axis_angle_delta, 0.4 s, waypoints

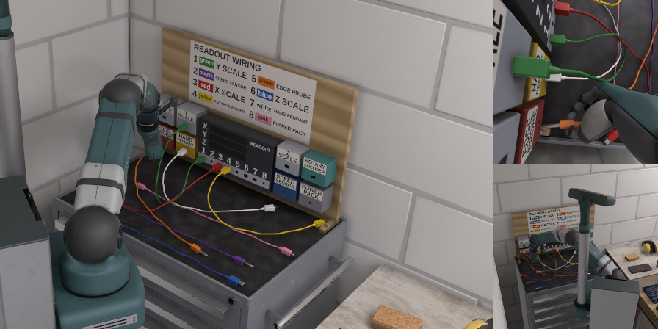R 408 640 62, 17 77 -62, -2 -62 -78, 0, tips 10 29 124, 22 47 120, 5 40 64. Base. Camera -255 -1235 1118, 41 78 -48, 90 -43 6

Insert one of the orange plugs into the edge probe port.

position: 0.0 0.2 0.3; rotation: -0.10 0.33 -0.94 7.0; thumb: 0.5 1.3 -0.3; index: -0.2 -0.9 -0.5; middle: 0.0 0.0 0.1
base: 0.0 0.0 0.0
